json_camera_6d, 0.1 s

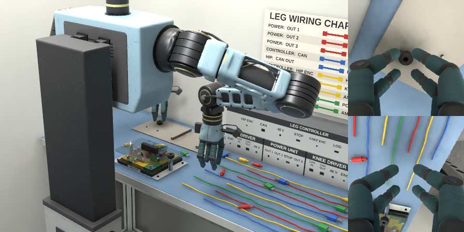R 113 142 1517, -1 93 37, -39 34 -86, 20, tips 19 -18 131, 19 18 131, -19 18 131, -19 -18 131. L -58 2 2031, -1 93 37, -10 36 -93, 16, tips 19 16 131, 19 -16 131, -19 -16 131, -19 16 131. Base. Camera 787, 1 -93 -37
{"right": {"position": [0.113, 0.142, 1.517], "rotation": [0.921, 0.151, -0.358, -0.388, 0.340, -0.856], "gripper": 0.020, "thumb": [0.019, -0.018, 0.131], "index": [0.019, 0.018, 0.131], "middle": [-0.019, 0.018, 0.131], "ring": [-0.019, -0.018, 0.131]}, "left": {"position": [-0.058, 0.002, 2.031], "rotation": [0.995, 0.046, -0.091, -0.101, 0.364, -0.926], "gripper": 0.016, "thumb": [0.019, 0.016, 0.131], "index": [0.019, -0.016, 0.131], "middle": [-0.019, -0.016, 0.131], "ring": [-0.019, 0.016, 0.131]}, "base": [0.000, 0.000, 0.000]}

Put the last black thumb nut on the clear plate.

{"right": {"position": [0.113, 0.142, 1.517], "rotation": [0.921, 0.151, -0.358, -0.388, 0.340, -0.856], "gripper": 0.020, "thumb": [0.019, -0.018, 0.131], "index": [0.019, 0.018, 0.132], "middle": [-0.019, 0.017, 0.131], "ring": [-0.019, -0.017, 0.131]}, "left": {"position": [-0.058, 0.014, 2.036], "rotation": [0.995, 0.047, -0.091, -0.102, 0.365, -0.926], "gripper": 0.016, "thumb": [0.019, 0.015, 0.131], "index": [0.019, -0.017, 0.131], "middle": [-0.019, -0.016, 0.131], "ring": [-0.019, 0.016, 0.131]}, "base": [0.000, 0.000, 0.000]}
